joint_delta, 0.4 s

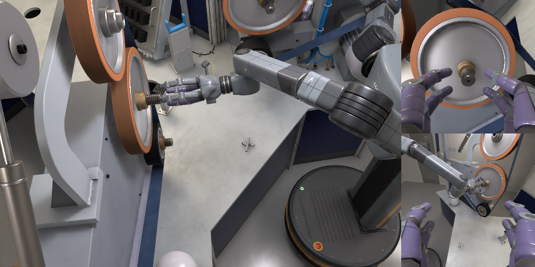R joints 122 129 -78 124 -41 77 -132, 363 -370 1403, 69 63 -36, 71 -70 13, 151, tips 22 -87 176, 22 87 176, -22 87 176, -22 -87 176. L joints 136 -3 -127 87 -133 60 -36, 791 -131 1278, 99 -3 -10, -11 -50 -86, 68, tips 22 44 176, 22 -43 176, -22 -44 176, -22 44 176. Torso joints 664. Camera 669 640 2187, 3 -55 -83, -99 9 -9

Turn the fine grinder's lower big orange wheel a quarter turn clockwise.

R500500500500499500500500 L547567562547681497354516t500508500i500491500m500492500r500509500
